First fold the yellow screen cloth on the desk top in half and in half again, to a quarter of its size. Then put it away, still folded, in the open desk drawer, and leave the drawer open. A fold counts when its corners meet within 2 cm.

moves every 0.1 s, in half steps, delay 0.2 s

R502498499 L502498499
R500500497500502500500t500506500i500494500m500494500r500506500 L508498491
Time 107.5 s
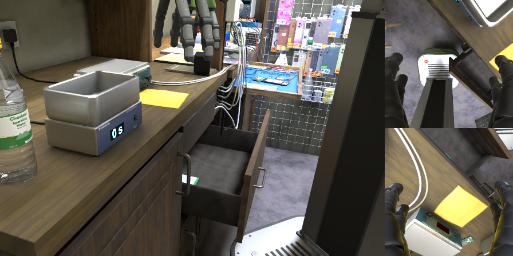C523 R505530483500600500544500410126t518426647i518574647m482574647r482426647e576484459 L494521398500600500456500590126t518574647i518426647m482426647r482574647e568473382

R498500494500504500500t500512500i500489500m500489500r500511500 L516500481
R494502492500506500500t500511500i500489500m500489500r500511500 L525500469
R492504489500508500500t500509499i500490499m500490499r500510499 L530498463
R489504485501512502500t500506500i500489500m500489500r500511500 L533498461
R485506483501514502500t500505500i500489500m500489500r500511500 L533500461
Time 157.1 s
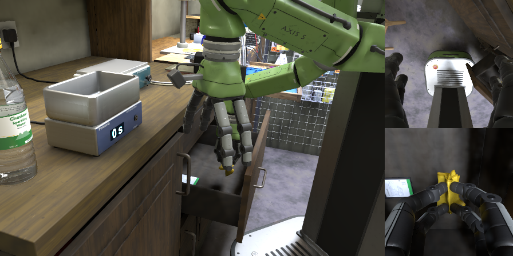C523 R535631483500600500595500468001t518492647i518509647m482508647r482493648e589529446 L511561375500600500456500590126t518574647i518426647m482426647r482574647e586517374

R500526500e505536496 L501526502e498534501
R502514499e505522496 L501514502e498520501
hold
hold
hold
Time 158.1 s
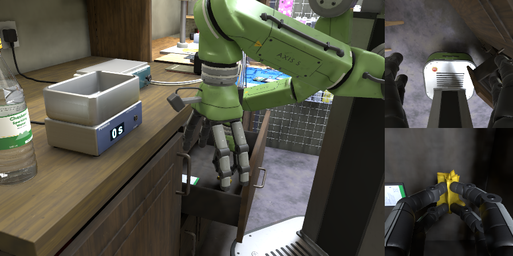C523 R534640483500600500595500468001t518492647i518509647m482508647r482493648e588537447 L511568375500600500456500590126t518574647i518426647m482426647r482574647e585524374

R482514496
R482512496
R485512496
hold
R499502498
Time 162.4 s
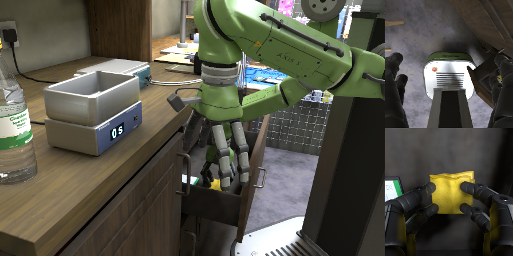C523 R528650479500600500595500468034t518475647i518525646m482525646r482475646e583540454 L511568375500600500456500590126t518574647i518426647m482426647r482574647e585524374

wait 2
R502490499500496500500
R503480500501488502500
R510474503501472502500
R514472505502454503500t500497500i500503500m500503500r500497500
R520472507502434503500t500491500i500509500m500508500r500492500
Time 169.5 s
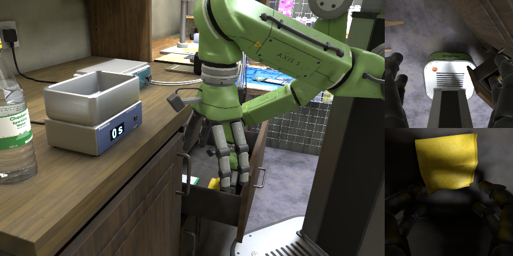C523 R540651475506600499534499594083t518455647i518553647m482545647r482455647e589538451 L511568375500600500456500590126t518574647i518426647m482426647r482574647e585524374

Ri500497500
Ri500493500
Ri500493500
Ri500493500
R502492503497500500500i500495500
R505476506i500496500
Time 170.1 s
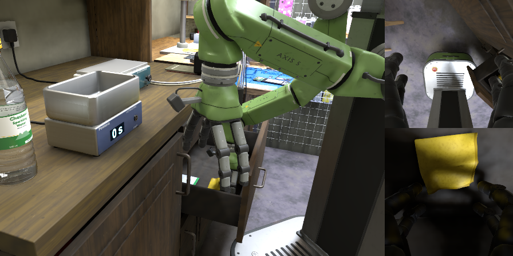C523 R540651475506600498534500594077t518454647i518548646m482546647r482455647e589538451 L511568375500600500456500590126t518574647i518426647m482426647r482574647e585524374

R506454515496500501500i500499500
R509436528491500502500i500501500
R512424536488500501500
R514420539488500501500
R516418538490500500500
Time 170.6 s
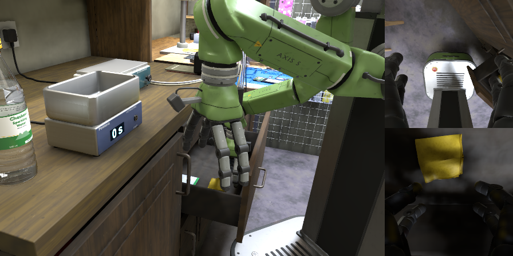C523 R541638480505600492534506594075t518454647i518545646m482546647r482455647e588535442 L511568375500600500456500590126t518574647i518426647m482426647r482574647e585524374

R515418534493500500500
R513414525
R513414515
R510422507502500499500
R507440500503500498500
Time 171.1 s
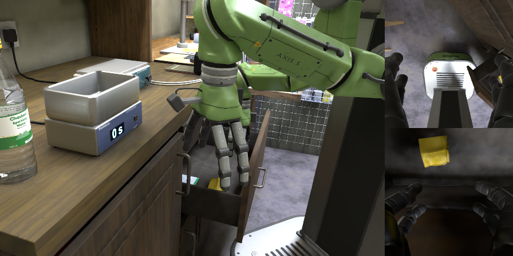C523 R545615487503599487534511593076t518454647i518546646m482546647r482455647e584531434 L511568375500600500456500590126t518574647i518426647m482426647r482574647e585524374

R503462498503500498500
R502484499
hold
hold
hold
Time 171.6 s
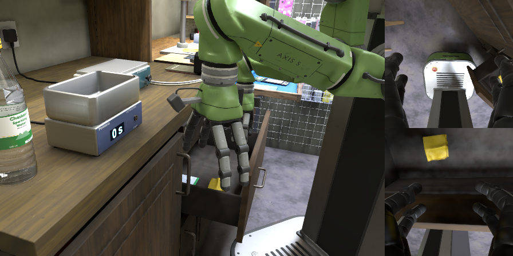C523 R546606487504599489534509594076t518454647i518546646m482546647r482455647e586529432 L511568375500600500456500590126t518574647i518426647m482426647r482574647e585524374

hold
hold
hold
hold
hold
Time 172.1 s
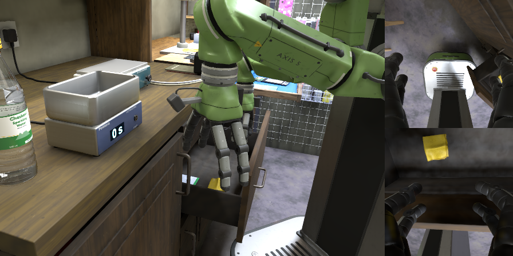C523 R546606487504599489534509594076t518454647i518546646m482546647r482455647e586529432 L511568375500600500456500590126t518574647i518426647m482426647r482574647e585524374

hold
hold
hold
hold
hold
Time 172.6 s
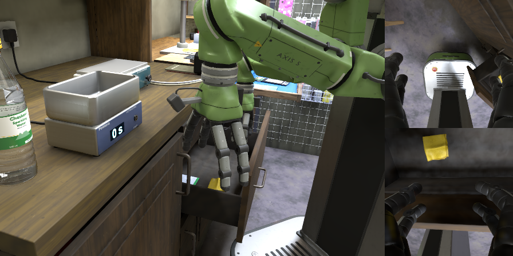C523 R546606487504599489534509594076t518454647i518546646m482546647r482455647e586529432 L511568375500600500456500590126t518574647i518426647m482426647r482574647e585524374

done
